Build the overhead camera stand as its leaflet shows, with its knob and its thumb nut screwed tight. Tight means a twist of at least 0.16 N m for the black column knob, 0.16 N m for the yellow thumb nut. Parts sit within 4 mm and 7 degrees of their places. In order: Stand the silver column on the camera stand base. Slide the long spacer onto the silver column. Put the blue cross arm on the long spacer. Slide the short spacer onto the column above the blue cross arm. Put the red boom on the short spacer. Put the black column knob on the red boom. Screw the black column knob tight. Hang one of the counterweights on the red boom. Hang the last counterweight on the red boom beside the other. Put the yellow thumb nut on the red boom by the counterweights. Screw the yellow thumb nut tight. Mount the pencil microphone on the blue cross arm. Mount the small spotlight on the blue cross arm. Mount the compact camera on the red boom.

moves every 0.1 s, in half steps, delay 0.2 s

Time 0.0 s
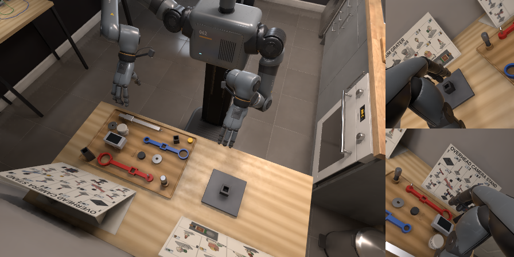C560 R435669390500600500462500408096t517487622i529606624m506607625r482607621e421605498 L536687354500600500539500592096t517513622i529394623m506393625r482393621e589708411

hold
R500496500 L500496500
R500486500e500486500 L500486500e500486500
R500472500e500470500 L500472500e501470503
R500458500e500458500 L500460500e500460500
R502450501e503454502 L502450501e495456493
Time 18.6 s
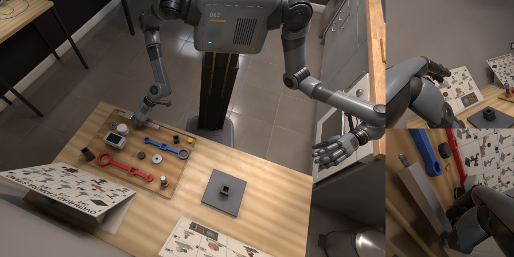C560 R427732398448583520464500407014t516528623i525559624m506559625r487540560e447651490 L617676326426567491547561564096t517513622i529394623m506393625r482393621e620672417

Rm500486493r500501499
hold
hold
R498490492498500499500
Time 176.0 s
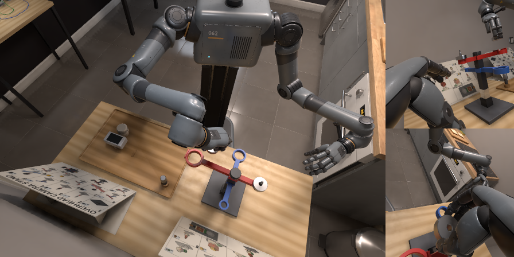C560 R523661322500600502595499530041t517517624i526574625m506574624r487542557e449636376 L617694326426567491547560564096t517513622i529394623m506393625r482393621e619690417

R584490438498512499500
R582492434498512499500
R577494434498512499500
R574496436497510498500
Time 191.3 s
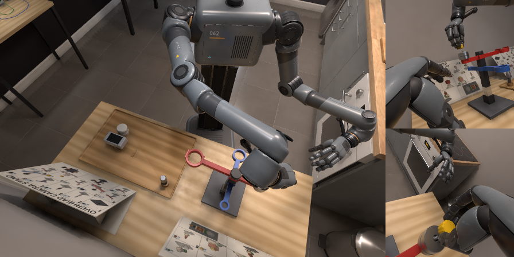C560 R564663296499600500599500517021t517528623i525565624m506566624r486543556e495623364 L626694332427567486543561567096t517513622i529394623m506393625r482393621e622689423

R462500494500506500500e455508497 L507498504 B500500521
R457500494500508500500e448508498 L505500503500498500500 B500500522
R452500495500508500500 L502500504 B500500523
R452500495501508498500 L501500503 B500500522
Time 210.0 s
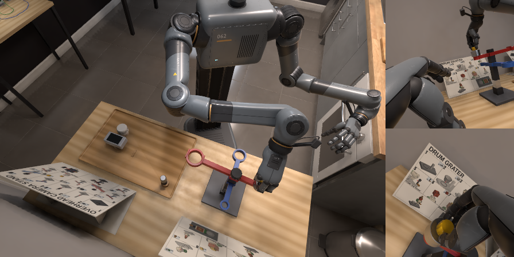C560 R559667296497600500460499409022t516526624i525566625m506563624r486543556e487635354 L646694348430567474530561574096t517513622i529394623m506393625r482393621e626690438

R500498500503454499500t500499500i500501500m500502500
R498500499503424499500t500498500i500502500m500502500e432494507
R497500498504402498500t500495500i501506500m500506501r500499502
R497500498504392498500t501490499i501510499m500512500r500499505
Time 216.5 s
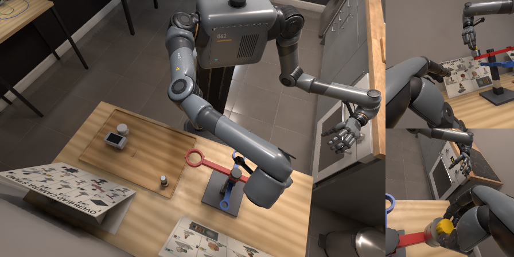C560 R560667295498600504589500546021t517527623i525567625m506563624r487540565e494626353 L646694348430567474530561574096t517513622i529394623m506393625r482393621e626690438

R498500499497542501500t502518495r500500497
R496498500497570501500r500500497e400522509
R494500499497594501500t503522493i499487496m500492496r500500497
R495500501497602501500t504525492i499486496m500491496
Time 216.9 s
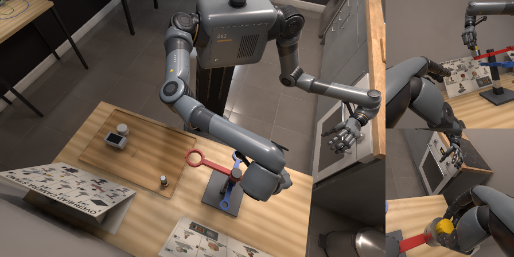C560 R560667295497600503598502517020t516527623i525566625m506562624r487540561e482630353 L646694348430567474530561574096t517513622i529394623m506393625r482393621e626690438

R498500503497600501500t505527490i499485495m500489495r500501497
R501500503497602501500e461520515
R501500503497602501500
R499500502496604502500t505526491r500501499
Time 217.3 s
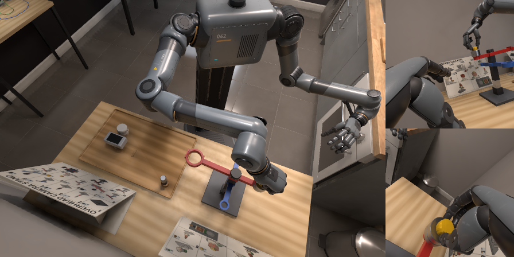C560 R559667295498600502583503444019t515528623i525566625m506562624r487541558e466633357 L646693348430567474530561574096t517513622i529394623m506393625r482393621e626690438

R500500500495608504500
R502500501496610502500
R502500501496610502500e574498483
R502500501495598504500
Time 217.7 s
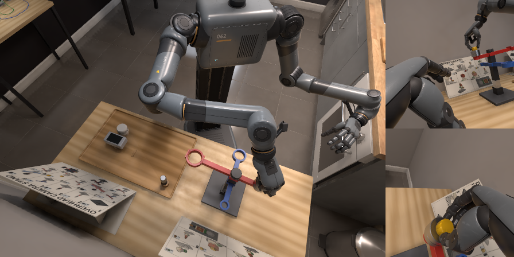C560 R559667295499600501518501402019t515528623i525566625m506562624r487542557e472635356 L646693348430567474530560574096t517513622i529394623m506393625r482393621e626690438

R502500501497576505500
R502498501499548502500t505525491m500490496r500501499e550492494
R502498501499522502500
hold
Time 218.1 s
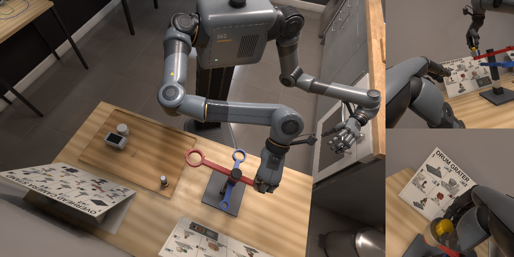C560 R559667296498600500460499408019t515528623i525566625m506562624r486543556e486634354 L646694348430567474530560574096t517513622i529394623m506393625r482393621e626690438

hold
Rt506522493i499487496m500492497 L502500501
Rt503511497i499493498m500496498
R501496498t499500500i500499500m500499500
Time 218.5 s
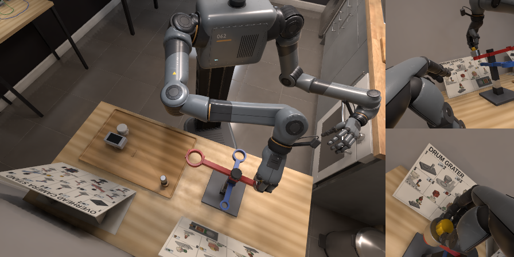C560 R559667296498600500460499408020t516528623i525566625m506562624r486543556e487634354 L646694348430567474530561574096t517513622i529394623m506393625r482393621e626690438

R501494498503488499500t499499500i500501500m500501500
R500496500503466499500t500499500i500502500m500502500
R498498499501440498500t500499500i500502500m500502500 L498500499
R498500499502412497500t500498500i500502500m500503500
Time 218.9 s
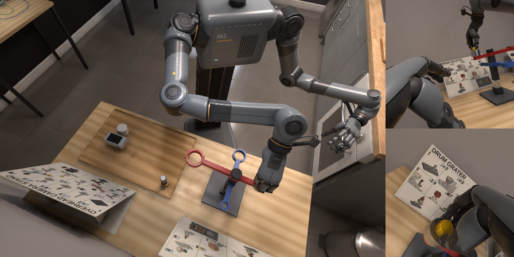C560 R559667296498600501477500403025t515525623i525568625m506564625r486543556e484633354 L646694348430567474530561574096t517513622i529394623m506393625r482393621e627690438

R498500499504396498500t501493500i501507500m500511500r500498504e419496516
R498502499504392498500t501491500i501508500m500515500r500497506
R498502499504392498500t501494500i501505500m500510500r500498507
R501502498504394498500i500502500m500503500r500499506
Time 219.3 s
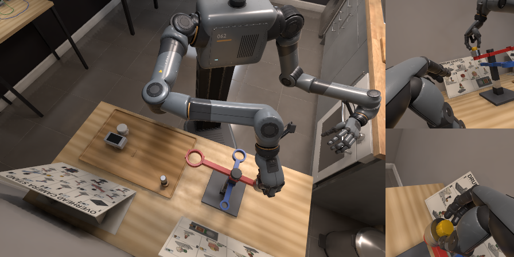C560 R559667295498600501542502409039t516519623i526575625m506574625r487541560e469633356 L646693348430567474530561574096t517513622i529394623m506393625r482393621e626690438

R502500497504396498500m500499500r500500504
R502500497505396496500r500500503
R501500498505396496500
R503500499504394498500t501501500
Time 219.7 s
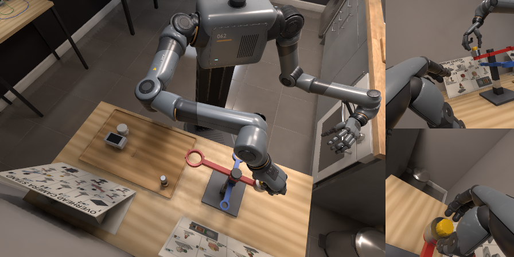C560 R559667295498600502594503466044t516516623i526576625m506577625r487540566e469632356 L646694348430567474530561574096t517513622i529394623m506393625r482393621e626690438

R504500500504400498500
R505500503505420499500 L502500501
R502502504504446500500t500504500i500495500m500495500
R501500503502474501500t500510500i499489500m500490500
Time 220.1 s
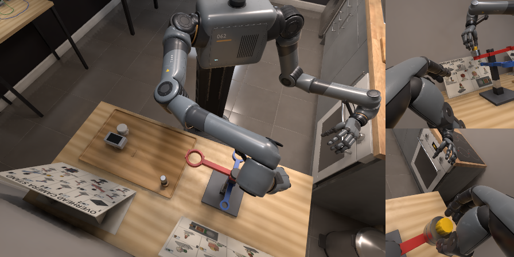C560 R560667294498600503592501540043t517517623i526576625m506577625r487540567e489628353 L646694348430567474530560574096t517513622i529394623m506393625r482393621e626690438

R499498502500492500500t500511500i499487500m500488500
Rt500511500i499494500m500495500
R497500501t500498500m500494500
Rt501506498i499493498m500497499r500500499
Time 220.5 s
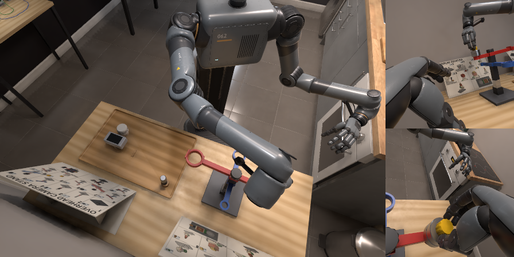C560 R560667295498600503588500547025t517525624i525567626m506566625r487540567e495626353 L646694348430567474530561574096t517513622i529394623m506393625r482393621e626690438

Rt502517495i499486496m500492497r500500497
Rt503528490i499483494m500489494
R500500500500510500500m500490495r500500497
R498500499499530502500t503522493i499485496m500492497r500500497
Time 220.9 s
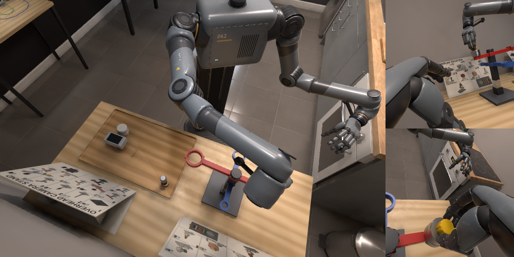C560 R560667295498600503589501546021t516527623i525566625m506562624r487540564e494626353 L646694348430567474530561574096t517513622i529394623m506393625r482393621e626690438

R497500501499556502500t504519495i499486496m500494498r500500497e414520506
R496498500497584501500r500500497
R496498502497600501500t504522494i499485496m500492497r500500497
R498500503497602501500t504525492i499483495m500491496
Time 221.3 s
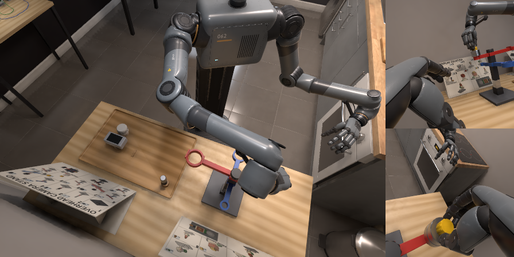C560 R560667294497600503600502507021t516527623i525566625m506562624r487540561e479630354 L646694348430567474530561574096t517513622i529394623m506393625r482393621e626690438

R501502503497600501500t504528490i499482494m500490495r500501498e445516519
R501502503495600501500t504527491m500490496e474528513
R499500502496604502500t504526491r500501499
R499500502496608502500i499483494m500491496r500501499
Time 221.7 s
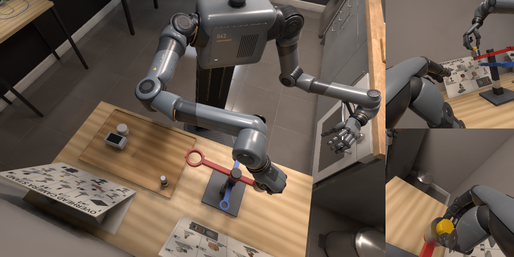C560 R559667295498600502577503437020t516527623i525566625m506562624r487541558e466633357 L646694348430567474530561574096t517513622i529394623m506393625r482393621e626690438

R499502502496608502500
R501500503496608502500t505525492i499484495r500501499e566496482
R502500501495606504500e580486481
R502500501495586504500
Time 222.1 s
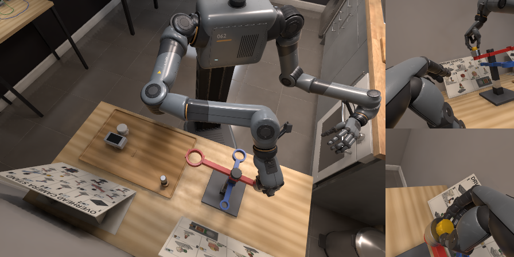C560 R559667296499600501498501400020t516527623i525566625m506562623r486542557e474635355 L646694348430567474530560574096t517513622i529394623m506393625r482393621e626690438

R502500501498562503500
R500500500499532502500t505524492m500492497
R500500500501510503500
R500500500501502503500
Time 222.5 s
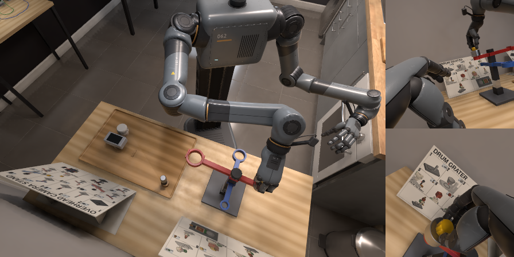C560 R559667296498600500461499408020t516527623i525566625m506562624r486543556e486634354 L646694348430567474530560574096t517513622i529394623m506393625r482393621e626690438

Rt504517495i499487496m500496498
Rt503513497i499490498m500497499
R500498500t501505499i500497499m500499499
R500496500500496500500t499500500i500501500m500501500
R500496500501478498500t500499500
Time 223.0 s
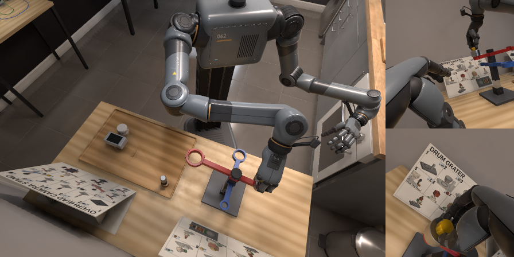C560 R559667296497600500461499408021t517526623i525566625m506562624r486543556e487634354 L646694348430567474530561574096t517513622i529394623m506393625r482393621e626690438

R501498498501454498500t500499500i500501500m500501500
R499500497503426499500t500498500i500502500m500502500e433494508
R498500499504402498500t500495500i501506500m500507500r500499502
R498500499504394498500t500490499i501509499m500513500r500499505
